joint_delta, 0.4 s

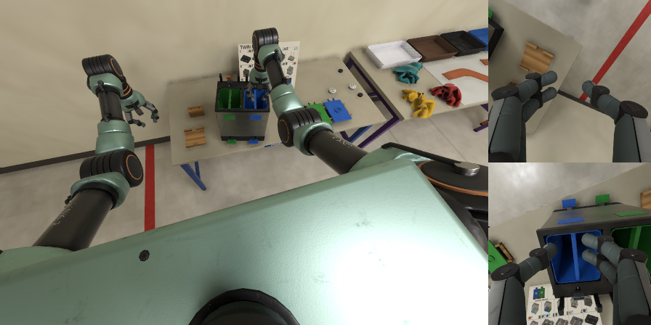R joints 50 0 55 1 -104 -70, 656 -239 368, 2 1 -100, 34 94 1, 31, tips 0 -25 145, 12 23 147, -12 24 147. L joints 50 2 55 2 -104 -69, 655 253 368, 1 -1 -100, -38 92 -1, 31, tips 0 25 146, 12 -23 147, -12 -24 147. Torso joints 944. Base. Camera 115 -16 922, 40 -11 -91, -27 -96 0

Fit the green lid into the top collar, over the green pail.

R502498496497494438499t500500500i500501500m500500500 L507498487494496445499t500500500i500500500m500500500 B500500500
